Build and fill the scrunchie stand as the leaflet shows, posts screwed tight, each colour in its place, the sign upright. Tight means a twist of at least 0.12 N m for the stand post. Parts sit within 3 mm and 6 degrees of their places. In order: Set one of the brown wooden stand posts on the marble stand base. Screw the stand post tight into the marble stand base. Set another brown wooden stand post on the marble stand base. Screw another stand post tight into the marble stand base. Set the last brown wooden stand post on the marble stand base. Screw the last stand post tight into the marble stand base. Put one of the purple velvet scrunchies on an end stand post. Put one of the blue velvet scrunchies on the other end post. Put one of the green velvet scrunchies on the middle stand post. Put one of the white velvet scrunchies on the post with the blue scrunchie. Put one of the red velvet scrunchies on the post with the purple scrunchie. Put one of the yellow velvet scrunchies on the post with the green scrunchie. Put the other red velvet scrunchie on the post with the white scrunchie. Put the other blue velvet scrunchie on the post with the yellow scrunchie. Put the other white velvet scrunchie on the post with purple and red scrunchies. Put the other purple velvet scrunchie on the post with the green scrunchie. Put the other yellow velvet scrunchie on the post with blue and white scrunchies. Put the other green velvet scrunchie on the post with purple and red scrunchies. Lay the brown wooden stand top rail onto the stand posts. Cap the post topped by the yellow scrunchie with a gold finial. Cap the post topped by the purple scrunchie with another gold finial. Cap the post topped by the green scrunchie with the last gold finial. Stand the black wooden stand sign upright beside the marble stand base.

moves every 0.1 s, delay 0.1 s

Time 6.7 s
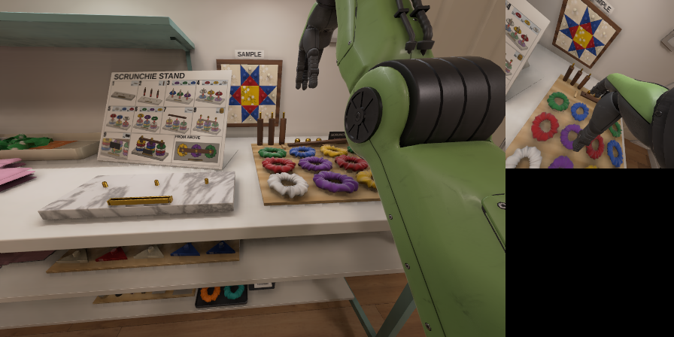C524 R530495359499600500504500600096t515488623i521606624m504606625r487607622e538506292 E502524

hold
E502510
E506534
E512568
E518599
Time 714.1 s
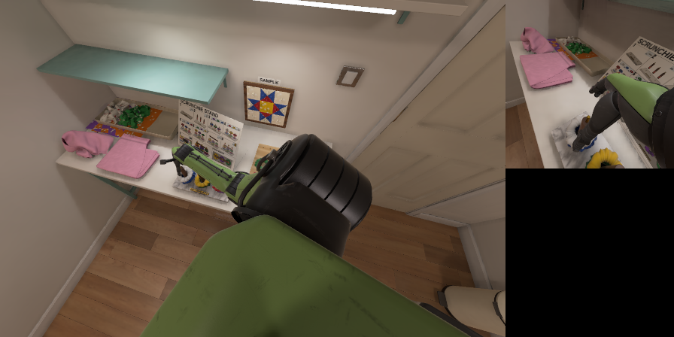C560 R405678358466593487464500593096t515488623i524606624m507606625r490540566e492624300 E442560

R500513500e500513500
R500518500e500519500
R499517500e500518500
R499511500
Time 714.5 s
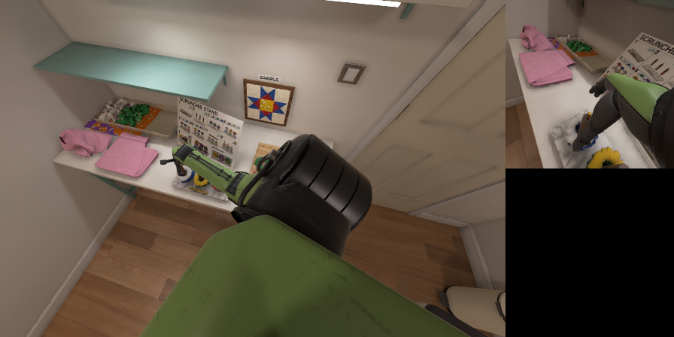C560 R405678358466593487464500593096t515488623i524606624m506606625r490540566e492625300 E442560

hold
hold
hold
hold
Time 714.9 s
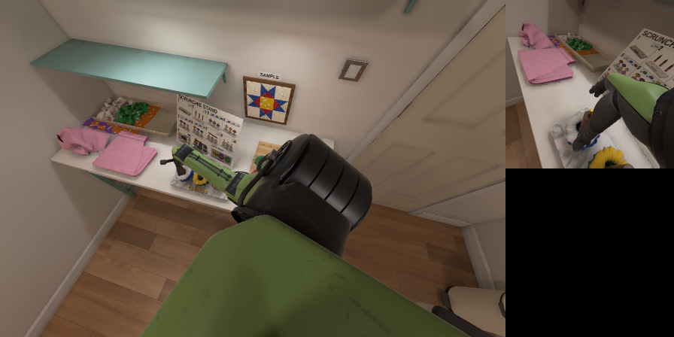C560 R405679358466593487464500593096t515488623i524606624m506606625r490540566e492624300 E442560

R501501499
R502503498
R502508499
R501514500
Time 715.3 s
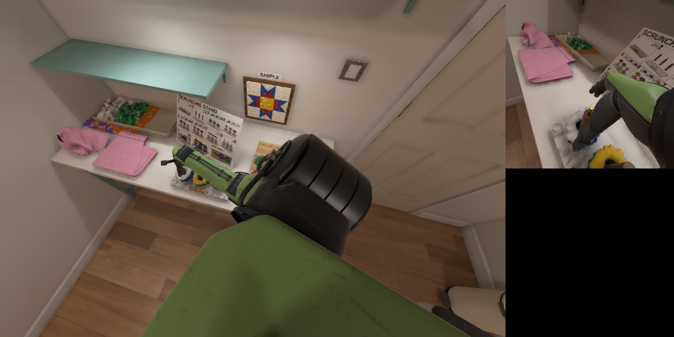C560 R406680357466593487464500593096t515488623i524606624m506606625r490540566e492624300 E442560

R499517500500499500500
R499518500
R499518500
R500517500
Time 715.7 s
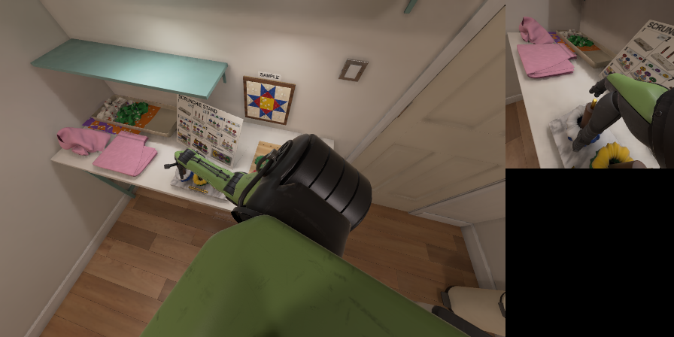C560 R406688357466593486463500593096t515488623i524606624m506606625r490540566e490623300 E442560

R501517500
R501517499500499500500
R501514500
R501510501
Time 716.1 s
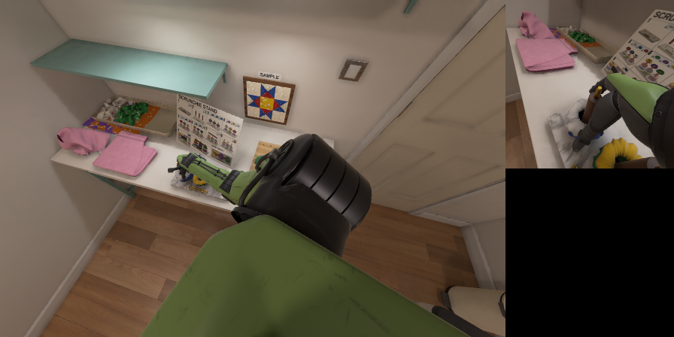C560 R406695357466593486462500592096t515488623i524606624m506606625r490540566e487621302 E442560

R502506500
R501502500
hold
hold
Rt500506501i500494501m500496500
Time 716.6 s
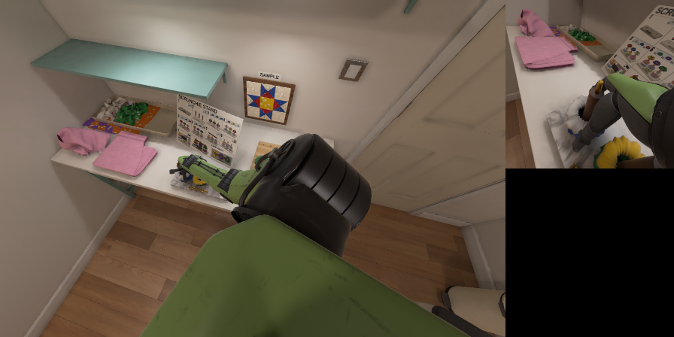C560 R406696357466593486462500592096t515488623i524606624m506606625r490540566e486621302 E442560

Rt500513501i500487501m500488500
Ri500491501m500488500
Rt500504501i500496500m500495500
Rt500497501
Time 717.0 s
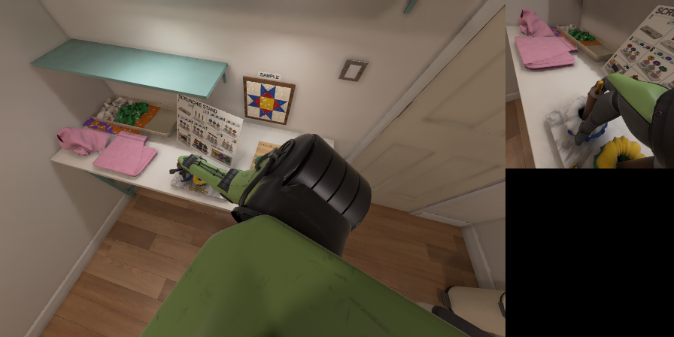C560 R406696357466593486462500592083t515497624i524596626m506595625r490540566e486621302 E442560

Rt500499501i500496500m500499500r500500499
Rt500504501i500495501m500496500r500500497
Rt500507501m500495500
Ri500497500r500500497
